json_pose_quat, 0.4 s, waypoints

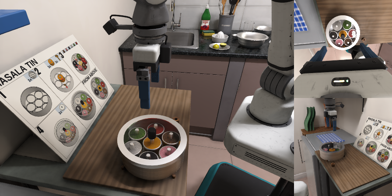R 313 467 242, 0 0 -100, 41 -91 0, 110. Camera 72 793 490, 51 -65 -56, -80 -60 -3
{"arm": {"position": [0.313, 0.467, 0.242], "rotation": [0.000, -0.977, -0.211, -0.002], "gripper": 0.110}}

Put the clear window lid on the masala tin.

{"arm": {"position": [0.314, 0.467, 0.251], "rotation": [0.000, -0.977, -0.211, 0.001]}}
